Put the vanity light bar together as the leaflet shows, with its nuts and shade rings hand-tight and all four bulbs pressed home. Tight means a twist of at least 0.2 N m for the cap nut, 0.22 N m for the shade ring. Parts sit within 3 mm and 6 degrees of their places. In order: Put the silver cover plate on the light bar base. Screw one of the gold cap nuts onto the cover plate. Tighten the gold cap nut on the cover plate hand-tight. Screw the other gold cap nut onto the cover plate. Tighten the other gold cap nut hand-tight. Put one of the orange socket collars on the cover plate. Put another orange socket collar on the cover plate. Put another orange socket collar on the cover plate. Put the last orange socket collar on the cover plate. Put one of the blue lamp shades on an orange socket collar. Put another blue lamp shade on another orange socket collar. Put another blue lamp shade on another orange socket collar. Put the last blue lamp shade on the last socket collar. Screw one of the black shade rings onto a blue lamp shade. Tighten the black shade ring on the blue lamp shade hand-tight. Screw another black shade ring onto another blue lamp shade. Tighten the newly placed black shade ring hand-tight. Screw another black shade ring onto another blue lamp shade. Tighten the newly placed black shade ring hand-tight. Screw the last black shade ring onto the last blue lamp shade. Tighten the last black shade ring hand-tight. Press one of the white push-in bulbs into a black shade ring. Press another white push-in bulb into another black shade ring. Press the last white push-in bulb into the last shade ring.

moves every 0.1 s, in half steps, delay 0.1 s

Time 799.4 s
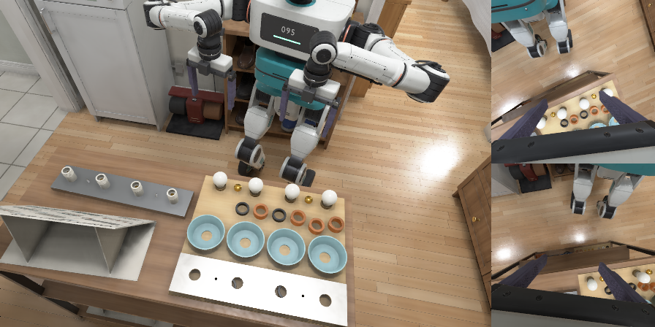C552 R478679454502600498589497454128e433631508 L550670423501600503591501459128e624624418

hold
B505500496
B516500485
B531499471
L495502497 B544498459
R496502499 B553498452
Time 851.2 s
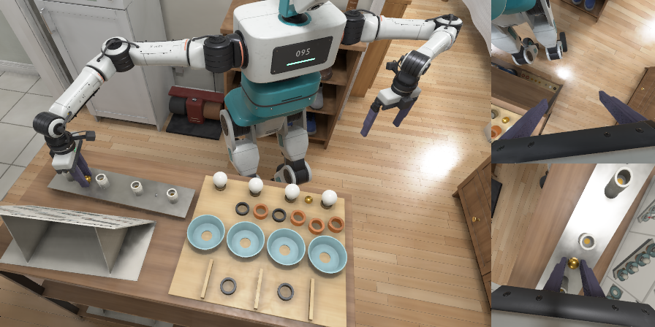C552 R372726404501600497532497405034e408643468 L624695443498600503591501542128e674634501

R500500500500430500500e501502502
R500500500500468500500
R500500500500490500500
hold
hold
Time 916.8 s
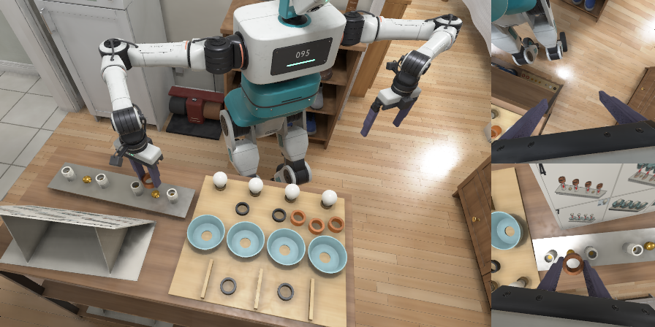C552 R429709392499600502409498541048e408641466 L624694443498600503591501542128e674633501

R397500517499484502500e501500529
R396500518499484502500e502500525
R398502517499482502500e501504519
R401506516499482502500
R412510512499486502500
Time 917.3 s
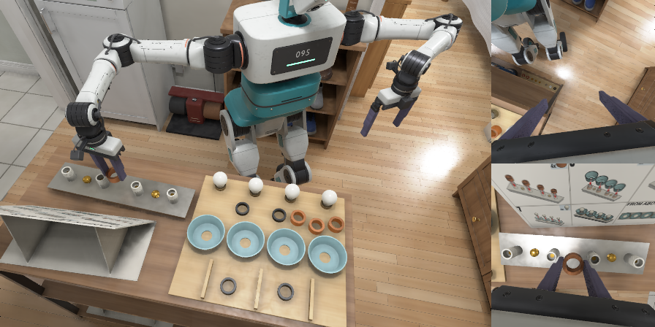C552 R400710397498600501403498526048e408642472 L624695443498600503591501542128e674633501

R432512509499490502500
R462516505501494502500
R488516499
R499510498
R500502500
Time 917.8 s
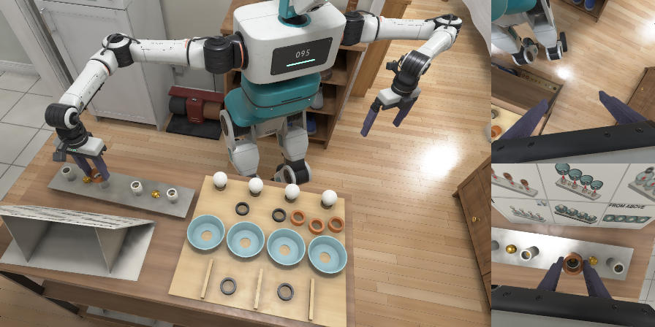C552 R391714399498600502402497521048e408641471 L624695443498600503591501542128e674633501

hold
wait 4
R502500501
R503500505
R503504505
R501508502
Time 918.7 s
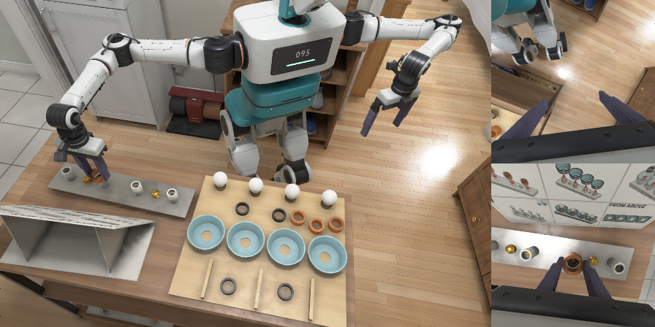C552 R391714399497600502402497521048e408641472 L624695443498600503591501542128e674633501

R502510501
R501510502
R499510502e501508504
R500500500500500500500
hold
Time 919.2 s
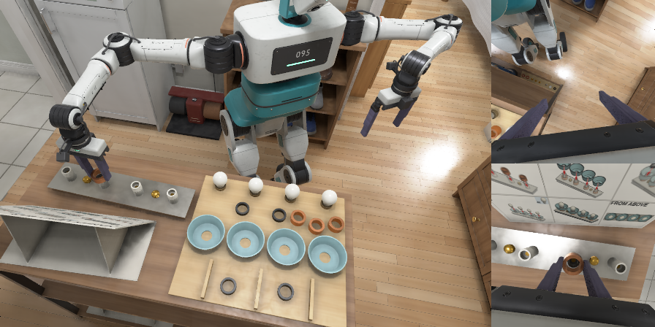C552 R391715399497600501402497521048e408642472 L624695443498600503591501542128e674633501

hold
hold
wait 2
R500500500
R500502500501498498500
hold
